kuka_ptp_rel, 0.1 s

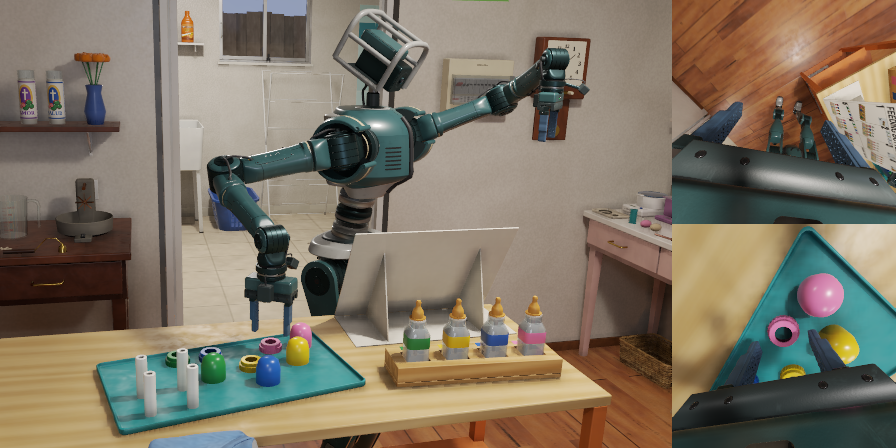R joints 103 135 -119 102 -103 73 -131, 92 -613 59, 0 0 -100, 98 21 0, 65. L joints 114 30 -81 74 -74 115 -131, 494 176 457, 0 0 -100, 0 -100 0, 110. Torso joints 489. Base. Camera 915 -1865 689, -46 86 -25, 88 48 3

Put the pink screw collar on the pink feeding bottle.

R: PTP_REL {A1 0.20, A2 -0.28, A3 -1.15, A4 -0.40, A5 -0.22, A6 -1.00, A7 0.19}
L: PTP_REL {A1 0.32, A2 -0.23, A3 0.06, A4 -0.58, A5 0.08, A6 0.34, A7 -0.24}
SET_torso({t1 -3.4})
